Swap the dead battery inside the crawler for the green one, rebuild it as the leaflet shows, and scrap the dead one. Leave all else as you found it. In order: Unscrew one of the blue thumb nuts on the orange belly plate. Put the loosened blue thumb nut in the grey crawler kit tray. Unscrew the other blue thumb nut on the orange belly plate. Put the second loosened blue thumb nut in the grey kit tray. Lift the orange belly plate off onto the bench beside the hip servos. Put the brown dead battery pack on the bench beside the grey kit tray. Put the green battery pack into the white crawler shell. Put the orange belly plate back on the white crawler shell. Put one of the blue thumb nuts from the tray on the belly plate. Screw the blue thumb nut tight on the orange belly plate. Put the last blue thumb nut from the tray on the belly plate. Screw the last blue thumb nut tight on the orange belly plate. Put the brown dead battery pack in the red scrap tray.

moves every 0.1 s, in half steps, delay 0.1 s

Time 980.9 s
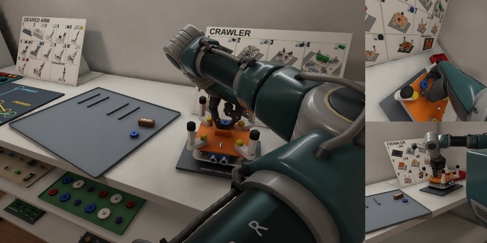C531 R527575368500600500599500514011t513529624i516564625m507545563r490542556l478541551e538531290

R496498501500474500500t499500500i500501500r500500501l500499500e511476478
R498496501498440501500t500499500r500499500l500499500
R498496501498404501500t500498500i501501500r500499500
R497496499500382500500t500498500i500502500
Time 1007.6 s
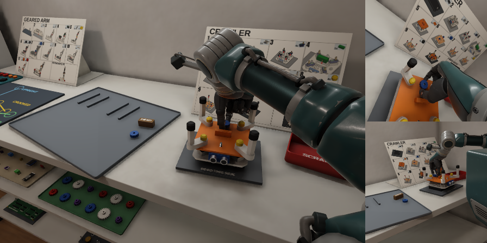C531 R527575368501600499543501590016t514526624i516567626m506545562r490542556l478542551e548533272

R497498503501398502500i500501500m500500501r500500501
R499498503501402502500i500501500m500499505r500498503l500500503
R500498500501402502500t501500500m500499506r500498506l500499504
R498500501501400502500m500500506r500499504l501497504
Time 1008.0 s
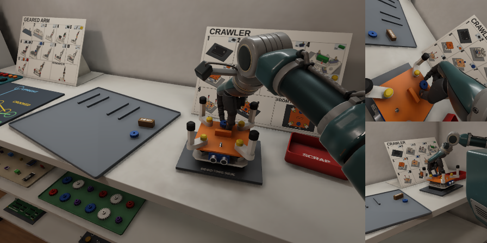C531 R527574369501600499474501597018t514524624i516569626m506545565r490541558l478542553e550540267

R496504501500396500500i499501500m500500506r500500503l501498504e472542565
R494504500500416500500m500499505r500500502l500500503
R495504498500456500500m500499504r500500502l500500503
Rr500500502
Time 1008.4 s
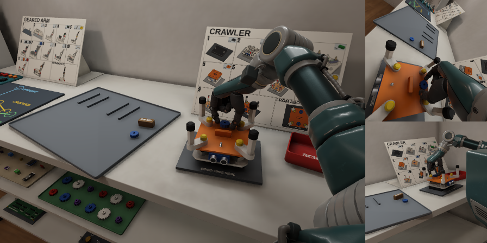C531 R526575369500600500422500563017t515524624i515569625m507544572r490540563l479540557e546547277

Rr500500502
R497502499499500498500r500500502
R498502501t500504500i500494500r500500502l500500501
R498500501
R498500501499504498500t500504500i501493500
